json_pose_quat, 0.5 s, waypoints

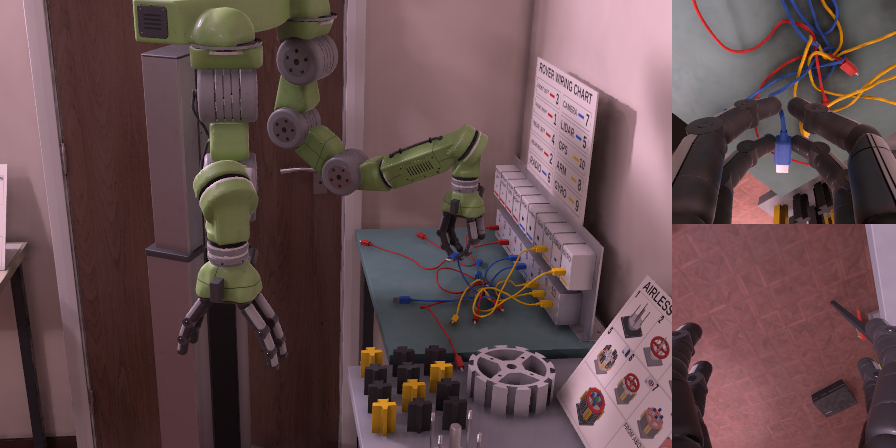R 296 -618 265, 0 0 -100, 100 7 0, 126, tips 18 -74 147, 18 74 147, -18 74 147, -18 -74 147. L 475 167 145, 0 0 -100, 96 -28 0, 4, tips 18 10 147, 18 -10 146, -18 -13 148, -18 13 147. Base. Camera 847 -1629 918, -33 87 -37, 93 36 1
{"right": {"position": [0.296, -0.618, 0.265], "rotation": [0.001, -0.682, -0.732, 0.000], "gripper": 0.126, "thumb": [0.018, -0.074, 0.147], "index": [0.018, 0.074, 0.147], "middle": [-0.018, 0.074, 0.147], "ring": [-0.018, -0.074, 0.147]}, "left": {"position": [0.475, 0.167, 0.145], "rotation": [0.000, -0.799, -0.602, 0.000], "gripper": 0.004, "thumb": [0.018, 0.010, 0.147], "index": [0.018, -0.010, 0.146], "middle": [-0.018, -0.013, 0.148], "ring": [-0.018, 0.013, 0.147]}, "base": [0.000, 0.000, 0.000]}

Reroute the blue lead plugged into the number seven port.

{"right": {"rotation": [0.001, -0.682, -0.732, 0.002]}, "left": {"position": [0.473, 0.163, 0.143], "rotation": [0.002, -0.814, -0.581, -0.001], "index": [0.018, -0.011, 0.147], "middle": [-0.018, 0.013, 0.134], "ring": [-0.018, -0.011, 0.135]}}
